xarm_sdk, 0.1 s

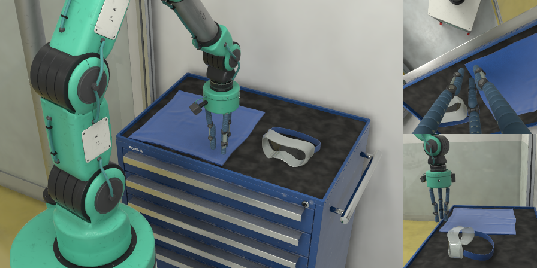R 439 286 1024, 0 0 -100, -88 48 0, 28. Camera -38 -1116 2082, 24 79 -57, 96 -29 -1
arm.set_servo_cartesian([439.3, 286.4, 1023.7, -179.9, 0.1, -118.5])
arm.set_gripper_position(187)

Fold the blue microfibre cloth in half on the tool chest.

arm.set_servo_cartesian([439.4, 286.4, 1021.4, -179.9, 0.1, -118.6])
